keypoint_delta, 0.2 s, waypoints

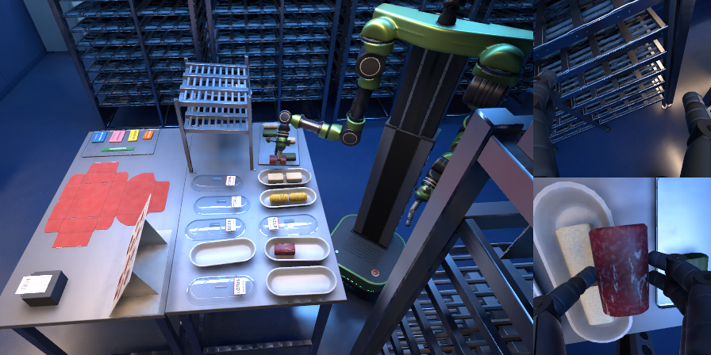R 65 1176 1375, -14 99 3, 4 -2 100, 50, tips 0 -34 145, 12 34 147, -12 34 147. L 645 1025 808, -6 51 -86, -90 35 26, 126, tips 0 75 145, 12 -74 147, -12 -74 147. Base. Camera 1289, 0 69 72, 100 0 0

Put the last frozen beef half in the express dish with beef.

R511500429500498513498500483t500509499i500492499m500493498 L500500500500500501500500500
